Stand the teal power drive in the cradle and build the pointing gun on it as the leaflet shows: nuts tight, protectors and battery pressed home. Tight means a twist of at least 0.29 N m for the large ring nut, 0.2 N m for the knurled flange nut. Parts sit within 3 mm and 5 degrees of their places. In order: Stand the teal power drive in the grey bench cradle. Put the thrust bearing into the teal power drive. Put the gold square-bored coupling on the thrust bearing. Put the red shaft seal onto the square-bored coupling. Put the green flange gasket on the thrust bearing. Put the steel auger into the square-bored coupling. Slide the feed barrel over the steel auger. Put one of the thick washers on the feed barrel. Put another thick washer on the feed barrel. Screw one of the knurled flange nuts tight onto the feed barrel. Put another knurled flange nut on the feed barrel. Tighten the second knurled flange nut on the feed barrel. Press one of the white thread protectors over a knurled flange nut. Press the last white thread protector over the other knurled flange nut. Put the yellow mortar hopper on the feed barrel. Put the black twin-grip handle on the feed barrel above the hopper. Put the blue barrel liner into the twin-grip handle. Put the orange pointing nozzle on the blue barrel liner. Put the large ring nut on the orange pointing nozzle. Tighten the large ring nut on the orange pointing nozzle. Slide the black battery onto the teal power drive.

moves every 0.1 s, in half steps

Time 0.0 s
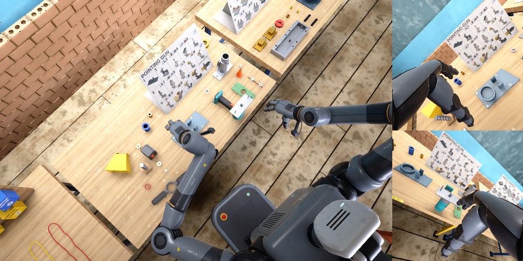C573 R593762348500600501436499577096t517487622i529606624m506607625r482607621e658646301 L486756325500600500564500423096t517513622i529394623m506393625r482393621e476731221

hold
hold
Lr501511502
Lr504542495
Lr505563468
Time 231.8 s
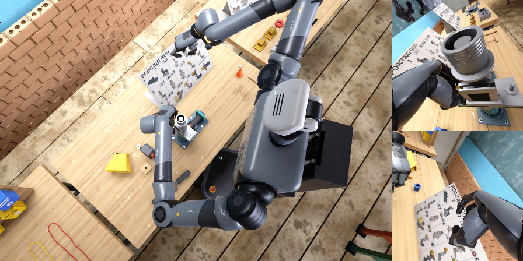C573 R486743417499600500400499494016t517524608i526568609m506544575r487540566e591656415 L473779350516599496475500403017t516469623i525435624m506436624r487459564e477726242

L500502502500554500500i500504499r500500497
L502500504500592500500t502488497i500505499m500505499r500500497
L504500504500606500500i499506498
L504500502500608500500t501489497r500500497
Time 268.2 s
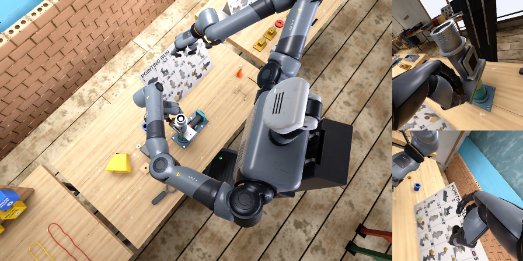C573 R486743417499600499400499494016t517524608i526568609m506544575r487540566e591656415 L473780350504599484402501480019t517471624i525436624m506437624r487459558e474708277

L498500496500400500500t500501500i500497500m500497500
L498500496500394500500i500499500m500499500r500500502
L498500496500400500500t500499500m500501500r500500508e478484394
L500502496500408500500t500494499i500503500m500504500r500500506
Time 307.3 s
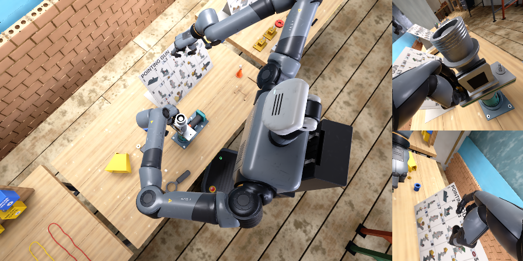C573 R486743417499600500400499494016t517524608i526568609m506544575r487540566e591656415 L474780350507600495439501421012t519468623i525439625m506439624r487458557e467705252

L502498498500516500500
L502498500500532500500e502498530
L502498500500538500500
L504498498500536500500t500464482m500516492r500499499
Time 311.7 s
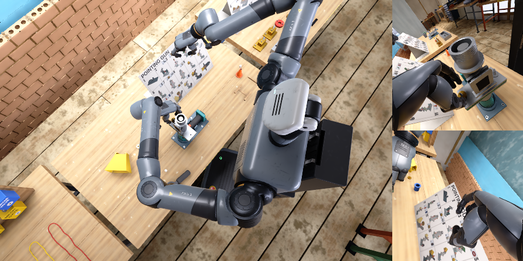C573 R486743417499600500400499494016t517524608i526568609m506544575r487540566e591656415 L474773350512599487425500434033t517478624i526429625m506428624r487460566e467703259

Rt500495508i501509510m500501512
Rt499482514i502523515m500515534
Rt500472513i502530512m500537545
Rt500471506i502524504m500557535
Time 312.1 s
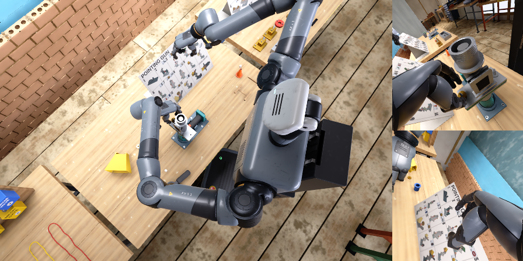C573 R486743417499600500400499494052t516507622i528592625m506557610r487540566e591656415 L474773350512598487425500434033t517478624i526429625m506428624r487460566e467703259

Rm500544515
Rt500491498i501505498m500527501
Rm500512499
hold
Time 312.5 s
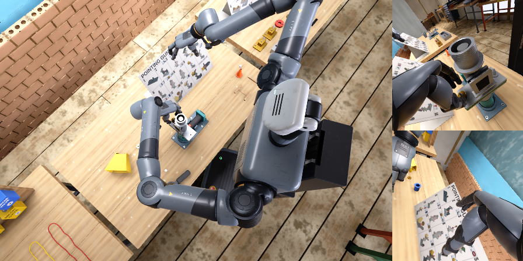C573 R486743417499600500400499494096t517488622i529602625m506604624r487540566e591656415 L474773350512599487425500434033t517478624i526429625m506428624r487460566e467703259

hold
R492502488500496500500t500504501i500501500m500499500 L500484500t500499500m500501500
R480506474498492500500t500513502i500496500m500493500 L500466500500498500500
R466512454498488500500t500518502i499490500m500488500 L498442500500492502500e490462484
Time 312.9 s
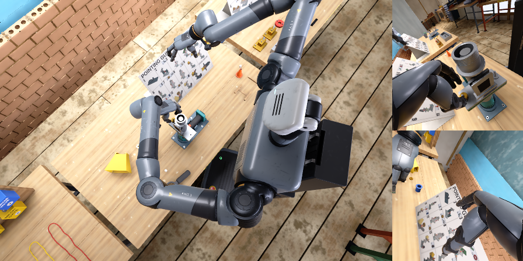C573 R484744414499600499400499491094t517492623i529601625m506605625r487540566e590658417 L474770350512599487426500433032t517477624i526429625m506429624r487460566e466701259

R452516438496482500500t500515501i499489500m500488500 L500420498498486502500e488448474
R444518426496478500500t500511500i499490499m500488500 L498406492498480502500e488442466
R442518420496478500500t500512500i499490500m500488500 L494404484498476502500
R440518418496478498500t500508500i499489500m500488500 L486412462500470502500
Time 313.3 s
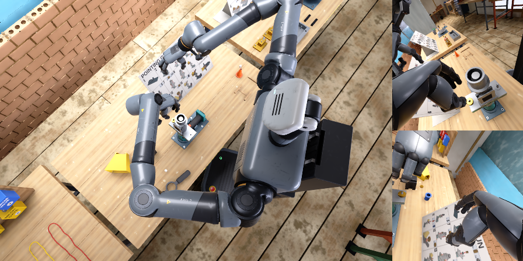C573 R473748399501600496403500476061t517510624i527586625m506588625r487540566e580671424 L473751348511599488436498423031t517477624i526429625m506429624r487460566e464689251

R440518418496476498500t500506500i499488500m500488500 L480426440502466502500
R438518418496476500500i500496500m500489500 L474442424502466502500e512454398
R438518418496476500500t500502500i500495500m500495500 L470454416502466502500e522458396
R440520420496476500500t500503500m500497500 L470462416502466500500e530468400
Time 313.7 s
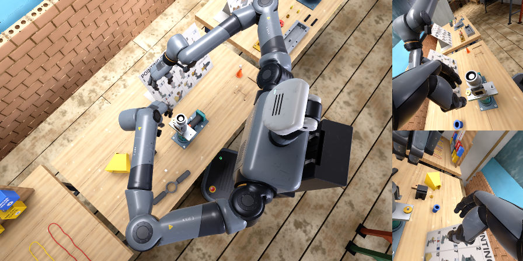C573 R460752380503600493409500459044t517516624i526577625m506575625r487540566e562687426 L468737333511599492458498409031t517477624i526429625m506429624r487460566e467679229

R442522420496478498500t500503500 L470462416502466502500e540468402
R440520420496478498500t500502500m500498500 L470460416500464502500e548466408
R440520420496478498500t500506499i500496499m500496499r500500498 L470460416500464502500e554468416
R440518420496476500500t500502500i500500499m500499500r500500501 L470462414500466502500e562470418
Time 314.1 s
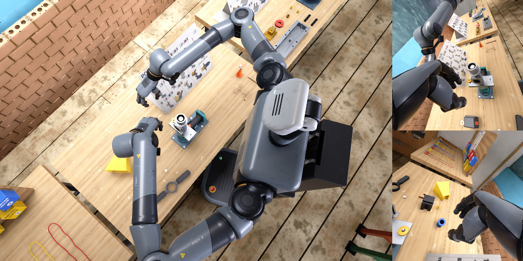C573 R447757362507599491418501443038t517519624i526573625m506573624r487540566e543699421 L461729315511599497484499401031t517477624i526429625m506429624r487460566e478672208

R440518418496476500500i500501500m500501500r500500501 L470462414500466504500e566470428
R442518420498478498500 L470460416500466504500e572470434
R440520420498478498500t500499500 L470460416500464502500
R440520420496478498500 L472462416500464502500
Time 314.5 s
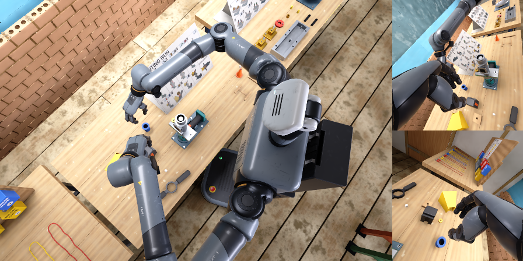C573 R434762344511599491429501429038t517520624i526574625m506574624r487540567e524705409 L455720296509600500511499401031t517477624i526429625m506429624r487460566e494666193

R444518424496478498500 L470462416498466504500
R452514434498482500500e438504430 L470460416498466504500
R460512446498486500500 L472460416498466502500
R472508464498490500500 L472460416498466504500
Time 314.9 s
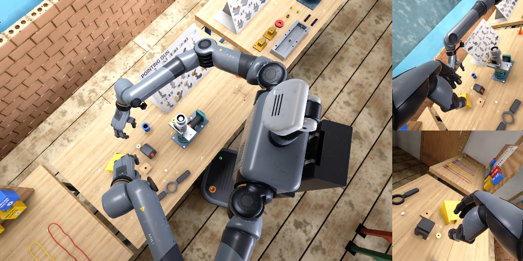C573 R423765329514599491441501420038t517520624i526574625m506574624r487540567e510707392 L448712277506600502537499407031t517477624i526429625m506429624r487460566e510662185

R482506478500492500500 L470460418498464504500
R490502490 L472460418498464504500
L472460416498466504500
L472462418498466502500
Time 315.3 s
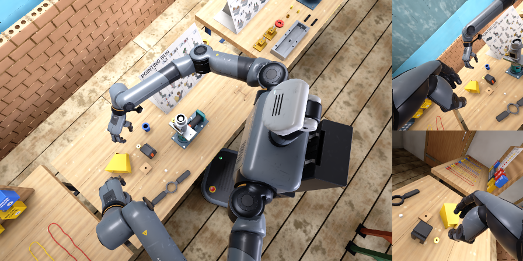C573 R421766326515599491444501417038t517520624i526574625m506574624r487540567e507708387 L442703259502600502561500421031t517477624i526429625m506429624r487460566e524660182

L472462422498466502500
L474468432496470502500
L478474444496476502500
L486482460498484502500
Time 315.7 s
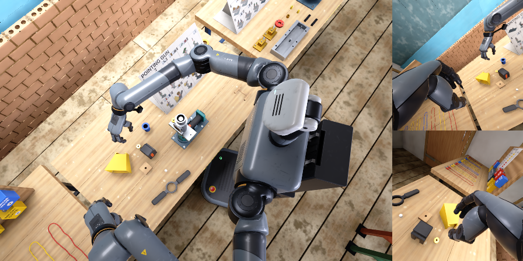C573 R421766326514599491443501418038t517520624i526574625m506574624r487540567e507708387 L436696243501600501577500436031t517477624i526429625m506429624r487460566e530659181

L492488474498490502500
L496494488
L498498498500498500500
hold
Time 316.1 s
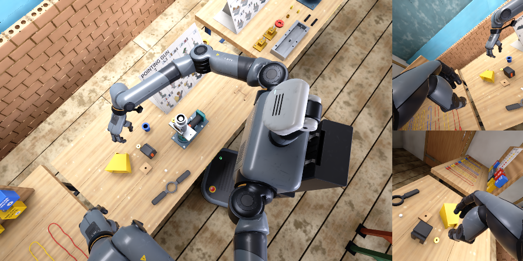C573 R421766326514599491443501418038t517520624i526574625m506574624r487540567e507708387 L435694240500600500580500440031t517477624i526429625m506429624r487460566e531659181

hold
hold
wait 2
L502500502
hold
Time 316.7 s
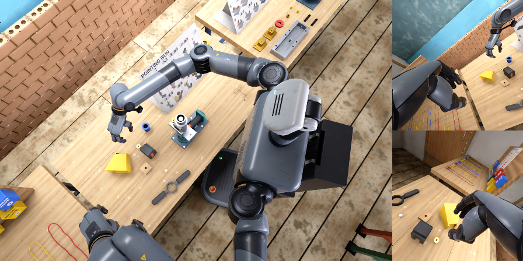C573 R421766326514599491443501418038t517520624i526574625m506574624r487540567e507708387 L435694240500600500580500440031t517477624i526429625m506429624r487460566e531659181

hold
hold
R500502500 L500502500e498508498
R500510500e500510500 L500510500e498516498
R500520500e500520500 L500520500e500524500
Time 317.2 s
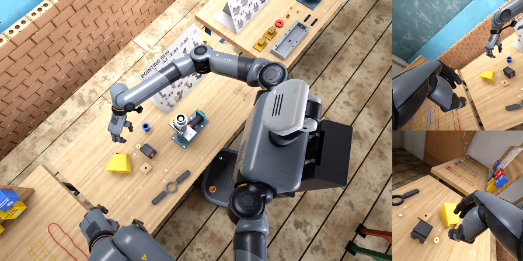C573 R421767326514599491443501418038t517520624i526574625m506574624r487540567e507709387 L435695240500600500580500440031t517477624i526429625m506429624r487460566e531660181

R500532500e500532502 L500532500e500534500
R500542500e500542502 L500542500e500542500
R500550500e500548500 L500550500e500546500
R500556500e500550498 L500556500e502546500
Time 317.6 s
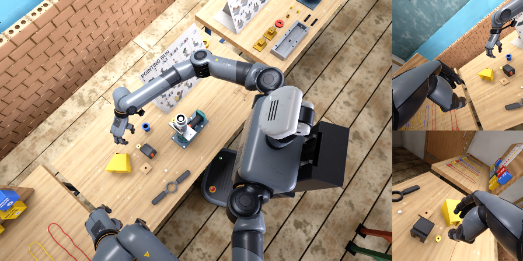C573 R421776326514599491443501418038t517520624i526574625m506574624r487540567e507717387 L435705240500600500580500440031t517477624i526429625m506429624r487460566e531669181

R500554500e500550498 L500554500e502546500
R500544500e502546500 L502546500e500544500
R500540500e500542500 L502540500e500542500
R502542500e500542500 L500540500e500542500
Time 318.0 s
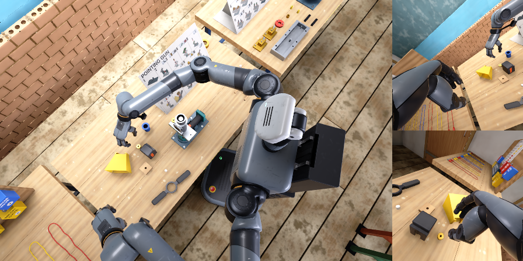C573 R421787326514599491443501418038t517520624i526574625m506574624r487540567e507728387 L435715240500600500580500440031t517477624i526429625m506429624r487460566e532679181

R502542500e500542500 L500542500e500542500
R500542500e500542500 L500542500e500542500
R500542500e500542500 L500542500e500542500
R500542500e500542500 L500542500e500542500
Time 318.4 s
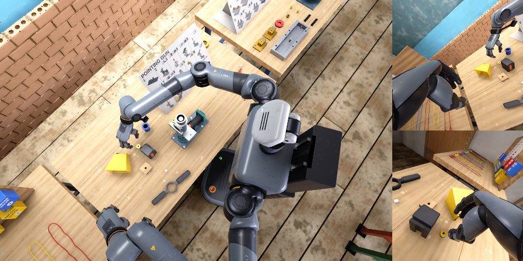C573 R421796326514599491443501418038t517520624i526574625m506574624r487540567e507737387 L435725240500600500580500440031t517477624i526429625m506429624r487460566e532688181

R500538500e500542500 L502540502e500542500
R500540500e500542500 L502540502e500542500
R500542500e500542500 L500540500e500542500
R500542500e500542500 L500542500e500542500
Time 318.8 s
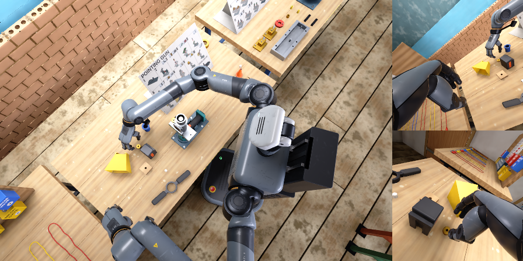C573 R421805326514599491443501418038t517520624i526574625m506574624r487540567e507746387 L435734240500600500580500440031t517477624i526429625m506429624r487460566e532697181

R500540500e500542500 L500542500e500542500
R500536500e500540502 L500536500e498542500
R500530500e500536504 L500528500e498544500
R502520500e500524504 L500518500e498530500
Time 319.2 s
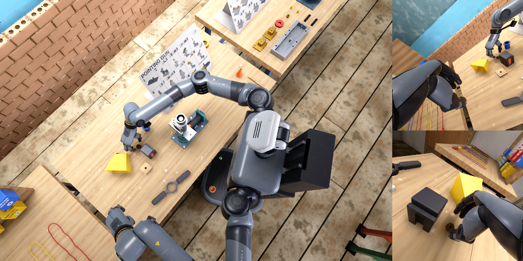C573 R421813326514599491443501418038t517520624i526574625m506574624r487540567e507755387 L435742240500600500580500440031t517477624i526429625m506429624r487460566e531706181

hold
hold
L502502500
R500502500
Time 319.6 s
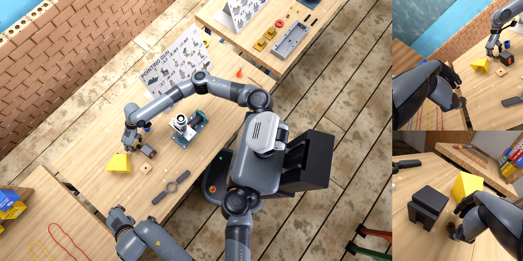C573 R421814326514599491443501418038t517520624i526574625m506574624r487540567e507756388 L435743240500600500580500440031t517477624i526429625m506429624r487460566e531708181

hold
R500502500
R500510500
R502520502
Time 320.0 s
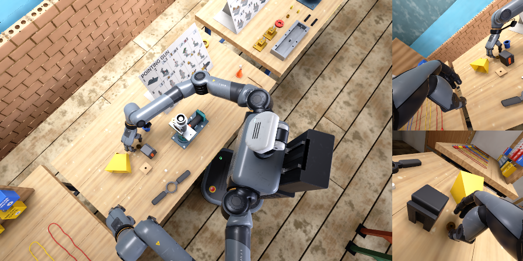C573 R421815326514599491443501418038t517520624i526574625m506574624r487540567e507756387 L435743240500600500580500440031t517477624i526429625m506429624r487460566e531708181

R502528502
R500532500498500500500
R500528498
R500520500
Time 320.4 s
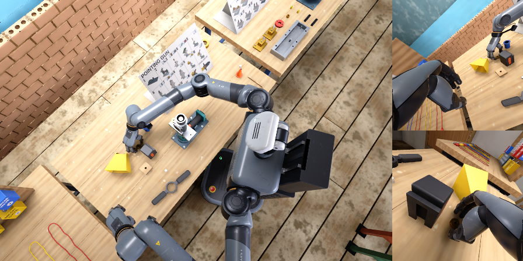C573 R421821326515598490444500417038t517520624i526574625m506574624r487540567e507759386 L435743240500600500580500440031t517477624i526429625m506429624r487460566e531708181

hold
hold
Rt500503500i500497500m500498501
Rt500506500i500495500m500496500
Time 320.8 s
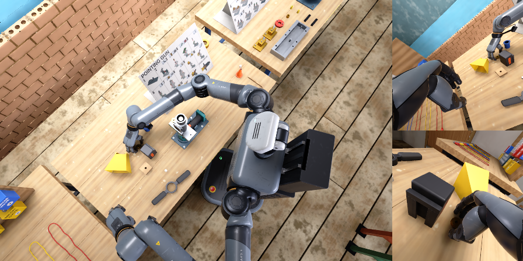C573 R421822326514599490444500417036t517521624i526573625m506573625r487540567e507760385 L435743240500600500580500440031t517477624i526429625m506429624r487460566e531708181

Ri500495500m500495500
Rt500505500i500495500m500495500
Rt500504500i500495500m500495500
Rt500504500i500495500m500496500
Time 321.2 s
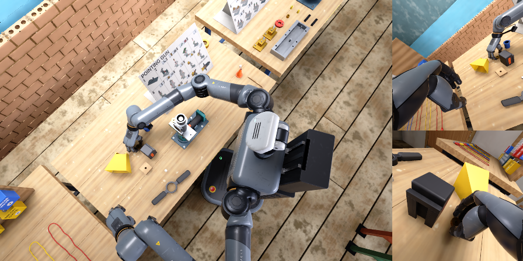C573 R421822326514599490444500417023t517527624i525566625m506567624r487540567e507760385 L435743240500600500580500440031t517477624i526429625m506429624r487460566e531708181

Rt500504500i500495500m500495500
Rt500504500i500495500m500496500
Rt500499500i499495500m500496500
Rt500499500i500500499m500496501
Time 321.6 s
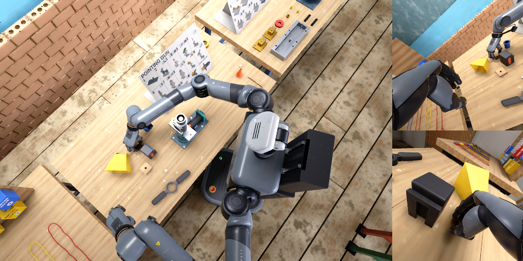C573 R421822326514599490444500417018t516528624i525562625m506563624r487540567e507760385 L435743240500600500580500440031t517477624i526429625m506429624r487460566e531708181

Rt500504499i500498499m500499500
Rt501510498i500497499r500500498
Rt501514497i500495499m500498498r500500497
Ri500494499
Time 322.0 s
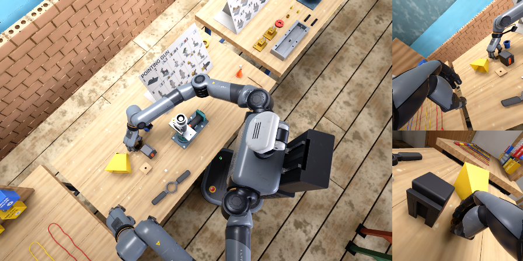C573 R421822326514599490444500417016t516531624i525563625m506563624r487541565e507760386 L435743240500600500580500440031t517477624i526429625m506429624r487460566e531708181

R500502500i499493498m500496498r500500497
Rt502510497r500500497
Rr500500497
Rr500500497
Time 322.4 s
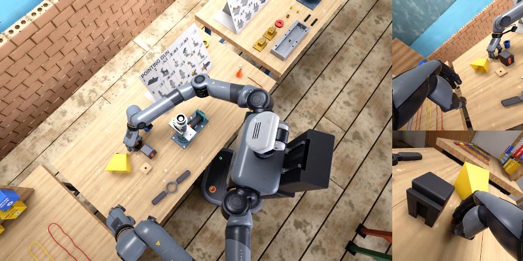C573 R421822326514598490444500417016t516531623i525562625m506563624r487541561e507760385 L435743240500600500580500440031t517477624i526429625m506429624r487460566e531708181

hold
R500500500r500501497
R500490500
R500480500
R500476500r500501498
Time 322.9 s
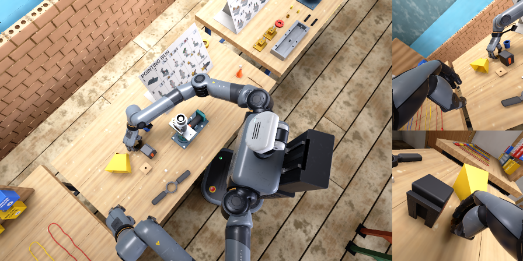C573 R421820326515598491444500417016t516531623i525562625m506563624r487542558e507759386 L435743240500600500580500440031t517477624i526429625m506429624r487460566e531708181

R500480500502500498500
R500486502
R500494500
hold
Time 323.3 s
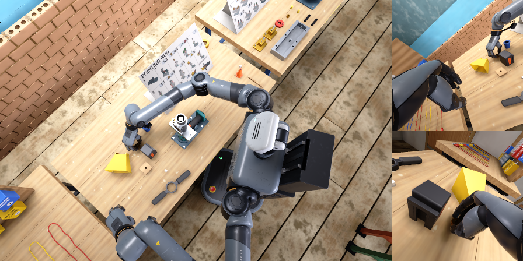C573 R421818326515598491444502417016t516531623i525562625m506563624r486542556e507758386 L435743240500600500580500440031t517477624i526429625m506429624r487460566e531708181

hold
hold
R500496500 L500496500
R500490500e500486502 L500488500e500490500
R500480500e500476502 L500480500e500480500
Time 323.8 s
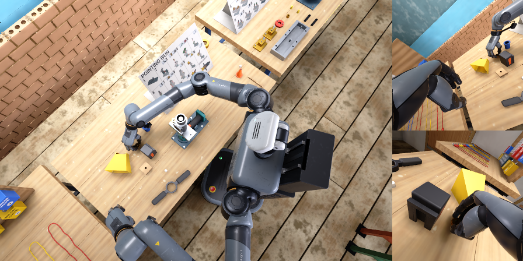C573 R421816326515598491444502417016t516531623i525562625m506563624r486542556e507757387 L435741240500600500580500440031t517477624i526429625m506429624r487460566e531707181

R500472500e500472500 L502474500e500472500
R502468500e502468500 L502468500e500468500
R500460500e502462502 L502460500e500464500
R500454500e500460502 L500454500e498464500
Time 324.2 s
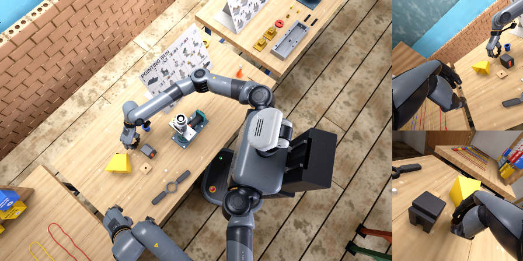C573 R421808326515598491444502417016t516531623i525562625m506563624r486542556e507749387 L435733240500600500580500440031t517477624i526429625m506429624r487460566e531700181

R500454500e502460502 L500454500e498464500
R500460500e502462500 L500460502e498462500
R500462500e502462500 L500462500e500460500
R502460500e502460502 L500460500e500460500
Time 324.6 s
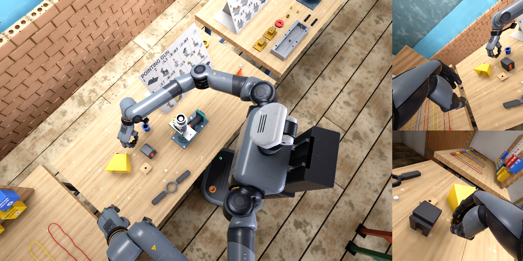C573 R421799326515598491444502417016t516531623i525562625m506563624r486542556e507741387 L435724240500600500580500440031t517477624i526429625m506429624r487460566e531692181

R502462500e502462500 L502462500e500462500
R500462500e500462500 L502462500e500460500
R500464500e500462500 L500462500e500462500
R500460500e500462502 L500460500e500462500
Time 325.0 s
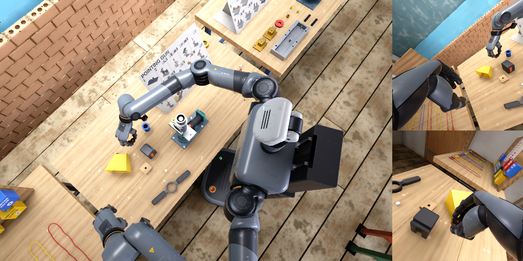C573 R421790326515598491444502417016t516531623i525562625m506563624r486542556e507732387 L435716240500600500580500440031t517477624i526429625m506429624r487460566e531683181

R500464500e500464500 L500464500e500464500
R500464500e500464500 L500466500e500464500
R500464500e500464500 L502464502e500464500
R500466500e502464500 L502466500e500464500
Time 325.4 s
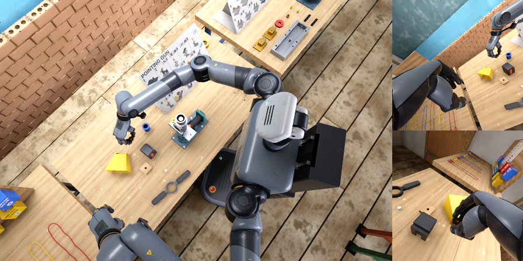C573 R421782326515598491444502417016t516531623i525562625m506563624r486542556e507724387 L435708240500600500580500440031t517477624i526429625m506429624r487460566e531675181

R500464500e502464500 L500464500e500462500
R502462500e502464500 L500462500e500462500
R500458500e502460502 L500458500e500462500
R500462500e500462500 L500462500e500464500
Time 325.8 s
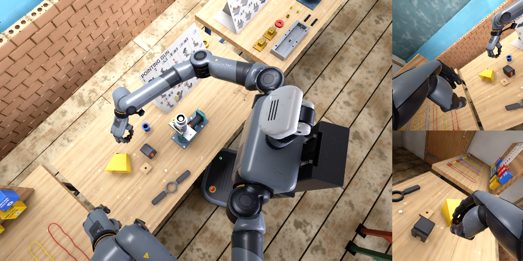C573 R421774326515598491444501417016t516531623i525562625m506563624r486542556e507716387 L435699240500600500580500440031t517477624i526429625m506429624r487460566e531667181

R500464500e500464500 L502466500e500464500
R500464500e502464500 L502464500e500464500
R500462500e502462502 L500462500e500462500
R502466500e502464500 L500464500e500464500
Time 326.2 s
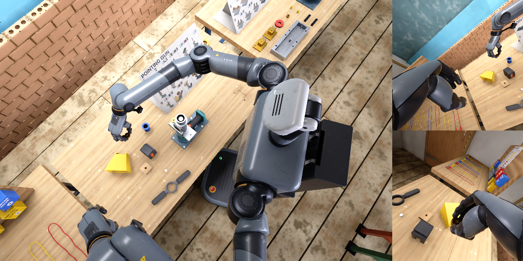C573 R421766326515598491444502417016t516531623i525562625m506563624r486542556e507708387 L435691240500600500580500440031t517477624i526429625m506429624r487460566e531659181

R500462500e502462500 L500464500e500462500
R500462500e500462500 L500462500e500462500
R500462500e500462500 L500464500e500464500
R500462500e502464502 L502462500e500464500
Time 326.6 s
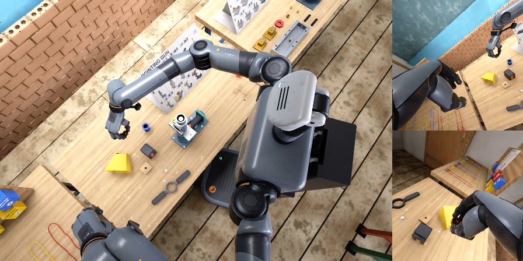C573 R421758326515598491444502417016t516531623i525562625m506563624r486542556e507700387 L435683240500600500580500440031t517477624i526429625m506429624r487460566e531651181

R500462500e502464502 L502464502e500464500
R502466500e502466500 L500466500e500464500
R502464500e502464500 L500464500e500462500
R500462500e500460500 L500460500e500462500
